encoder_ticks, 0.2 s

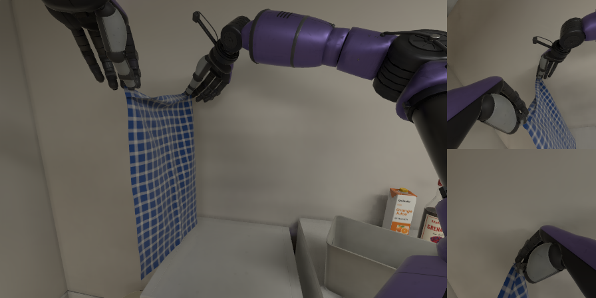R joints -27 141 51 75 93 -51 91, 993 -450 694, 59 41 -69, 70 -70 17, 0, tips 26 78 214, 36 99 219, 7 97 218, -22 95 213, -49 99 191. L joints 132 10 -76 80 -103 71 -119, 755 -164 695, 34 -31 -89, -85 31 -43, 0, tips 27 -80 213, 37 -94 218, 7 -95 218, -22 -93 213, -49 -97 191. Torso joints 401. Head -34 12. Camera 138 -52 640, 81 -55 -22, -56 -83 1
1740,3652,2625,2896,3108,1469,3087,0,26,78,214,36,99,219,7,97,218,-22,95,213,-49,99,191,3548,2162,1180,2958,873,2859,690,0,27,-80,213,37,-94,218,7,-95,218,-22,-93,213,-49,-97,191,401,1661,2184

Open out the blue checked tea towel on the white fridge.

1740,3652,2625,2896,3108,1469,3087,0,30,98,206,35,84,214,7,92,216,-22,95,213,-49,99,191,3549,2162,1180,2958,873,2859,690,0,30,-97,206,36,-82,213,8,-91,215,-22,-93,213,-49,-97,191,401,1661,2185
